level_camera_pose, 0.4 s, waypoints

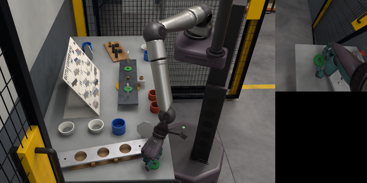R 75 1023 734, 0 100 0, -58 0 -82, 34, tips 15 13 110, 15 81 111, 6 43 74, -10 40 66, -21 39 59. Base. Camera 1033, 0 63 77, 100 0 0
R519756434500600500442500418034t500500500i500500500m500500500r500500500l500500500 B500500500

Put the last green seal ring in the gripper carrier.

R519758434r500500499
